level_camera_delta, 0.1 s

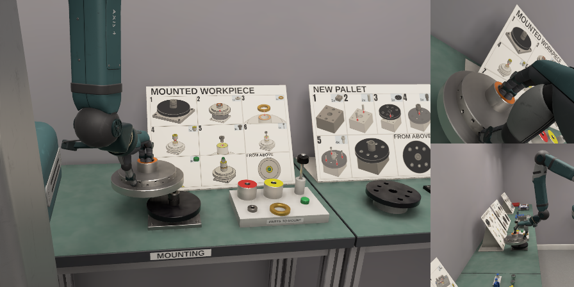R -164 354 772, 8 95 31, 26 -32 91, 51, tips 15 12 125, 22 78 125, 8 78 126. Camera 483, 1 35 94, 100 -3 0

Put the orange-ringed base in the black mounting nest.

R529493489503507499485t504542488i500482496m498481493
